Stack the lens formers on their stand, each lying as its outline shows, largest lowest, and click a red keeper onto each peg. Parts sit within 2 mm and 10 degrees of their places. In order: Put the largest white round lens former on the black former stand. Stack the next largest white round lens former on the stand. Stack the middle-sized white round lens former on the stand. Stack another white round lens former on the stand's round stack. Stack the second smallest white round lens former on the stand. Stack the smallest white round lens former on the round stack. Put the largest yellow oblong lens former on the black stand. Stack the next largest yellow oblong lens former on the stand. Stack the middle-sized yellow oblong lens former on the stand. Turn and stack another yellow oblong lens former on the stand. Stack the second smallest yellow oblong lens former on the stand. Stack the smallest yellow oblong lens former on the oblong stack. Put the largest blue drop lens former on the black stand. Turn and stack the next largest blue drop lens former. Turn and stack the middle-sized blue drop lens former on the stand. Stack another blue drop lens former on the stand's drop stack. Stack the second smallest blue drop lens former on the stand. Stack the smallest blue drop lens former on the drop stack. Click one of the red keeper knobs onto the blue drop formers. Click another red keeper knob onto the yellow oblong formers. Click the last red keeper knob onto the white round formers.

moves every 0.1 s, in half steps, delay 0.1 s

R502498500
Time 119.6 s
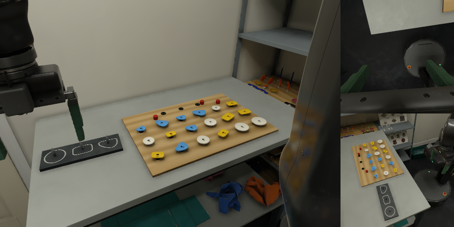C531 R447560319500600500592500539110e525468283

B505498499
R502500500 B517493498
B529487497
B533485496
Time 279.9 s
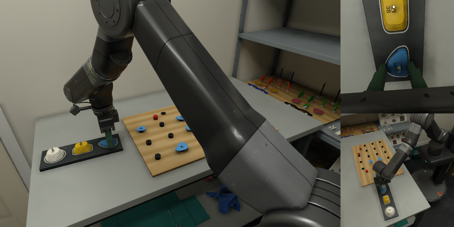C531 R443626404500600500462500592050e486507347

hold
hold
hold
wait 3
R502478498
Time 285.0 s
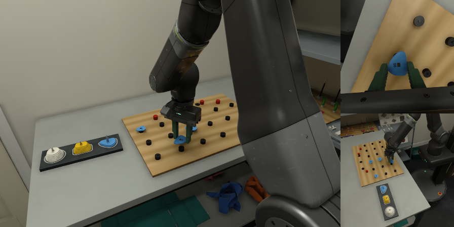C531 R508615395500600500414500550037e521482342

R482494501
hold
hold
hold
R484494501500504500500
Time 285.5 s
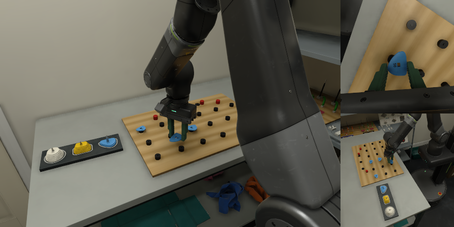C531 R505615396500600500413500550037e520482342

R462492504500508500500
R440492505500514500500
R426492506500522500500
R417494507500528500500
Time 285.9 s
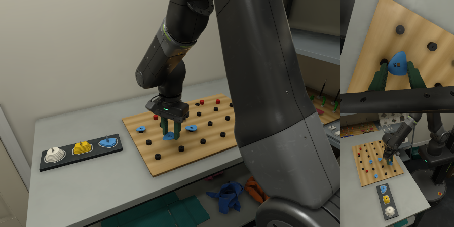C531 R495613397500600500418500557037e515484341

R417498509502530500500
R419498507502530502500
R423498508500530502500
R425498508500530502500
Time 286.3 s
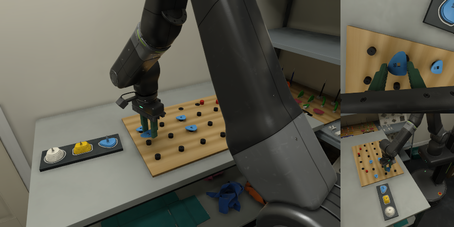C531 R479613399500600501431500573037e508487342

R421500510500530502500
R415500509500530500500
R413500509500530500500
R417504507500524502500
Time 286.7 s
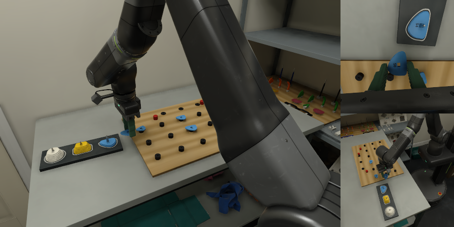C531 R459613402501600500453500588037e496495343

R425508508500516502500
R448512507500508500500
R470514502
R488508501
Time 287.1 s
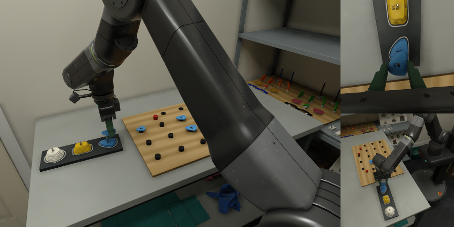C531 R445615404501600500462500593037e490501344

R498502500
hold
hold
R504506498500502502500
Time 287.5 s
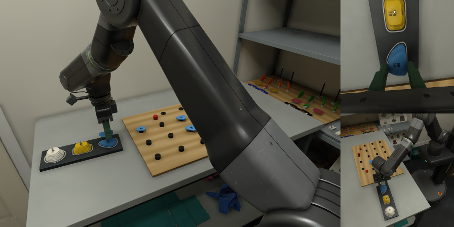C531 R443617404500600500462500593037e488503345

R504516498
R502520500
R502522500
R502522498
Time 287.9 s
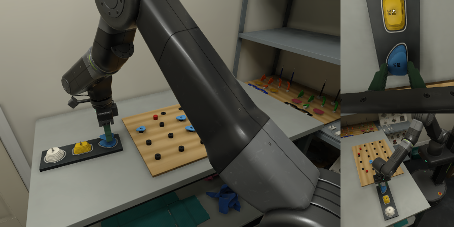C531 R443621404500600500463500593037e487505346

R502522498
R502516498
R504510498500500500514
R504504500500500500512
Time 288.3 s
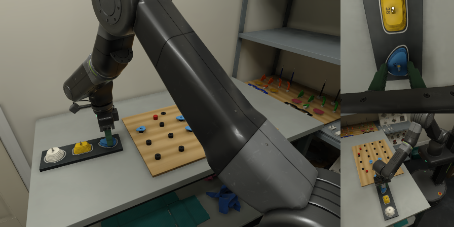C531 R443625404500600500463500593037e486506347

hold
hold
hold
hold
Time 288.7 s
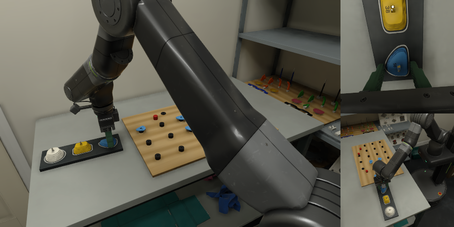C531 R443625404500600500463500593049e486507347

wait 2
R502476498
R508456500
R532446506
R559450513500500500506
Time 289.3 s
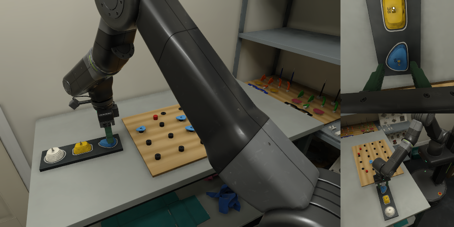C531 R444619404500600500463500593049e488504346

R585468521
R599488524
R603498526
R603500526
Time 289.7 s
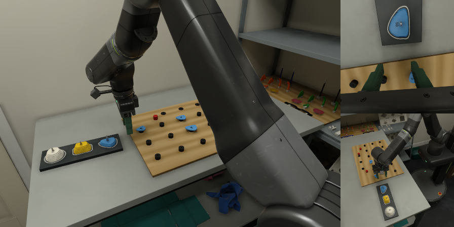C531 R466614410499600500463500593055e501495348

R603502524500502500497
R603500524
R603500526
R603500526502500498500
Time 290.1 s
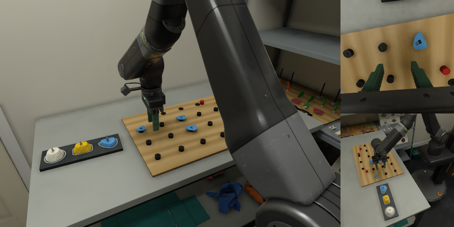C531 R486614414499600500464500593052e509493351

R603504524
R601506524
R595508523
R585512521
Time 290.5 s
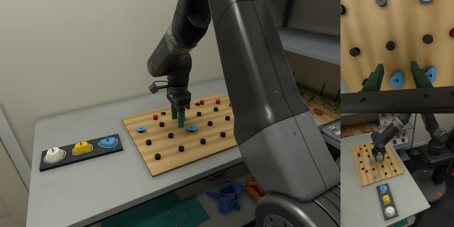C531 R508616420500600500464500593052e520491355

R565512514
R542510508
R520504503
R506500500
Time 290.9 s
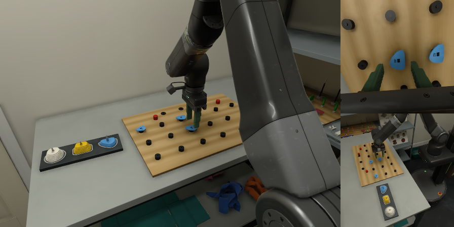C531 R521618423500600500464500593052e527492359

hold
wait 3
R498500498
hold
hold
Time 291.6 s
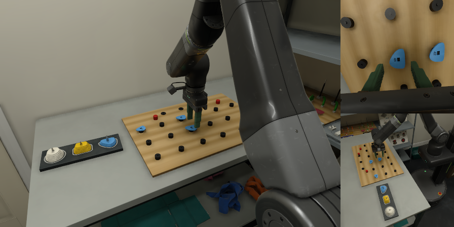C531 R521618423500600500464500593052e527492359

hold
R500510500500502500500
R500522500
R500524498500502500500
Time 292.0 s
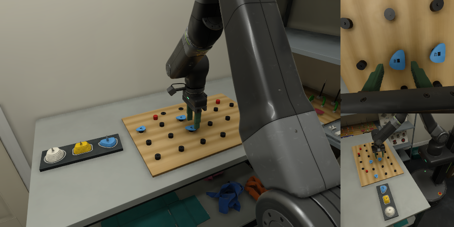C531 R521621423500600500465500594052e526494361

R500518498
R500514498
R500508498
R500502498
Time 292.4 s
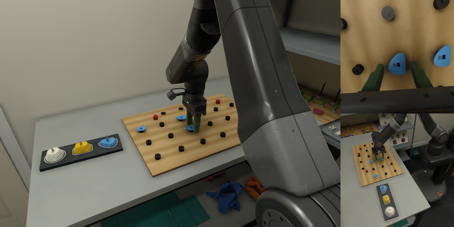C531 R521624423500600500465500594052e525495363

hold
R500500498500500500478
hold
hold
hold
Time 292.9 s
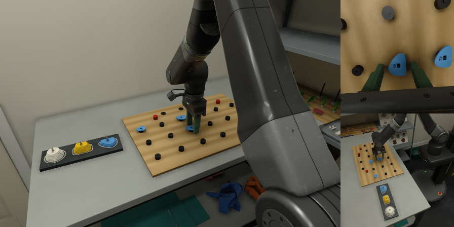C531 R521625423500600500465500594051e525496363

hold
hold
R500496500
R500488500500500500495
R500476498
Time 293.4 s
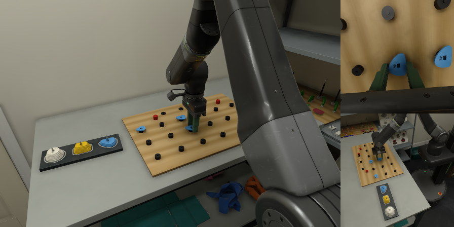C531 R521624423500600500465500594034e526495363

R496460496
R490454493
R480466495
R476482493
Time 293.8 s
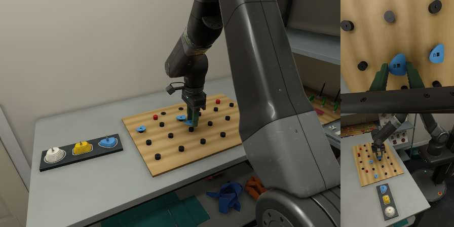C531 R519616423500600500465500594034e526491358

R484494495
hold
hold
hold
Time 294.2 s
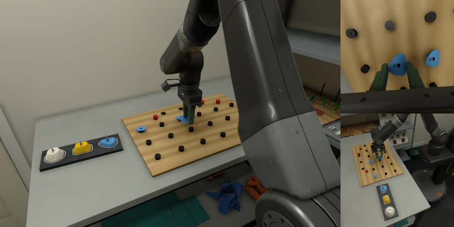C531 R516615422500600500465500594034e525491357

R482494493
R459490486
R433490480
R415492477
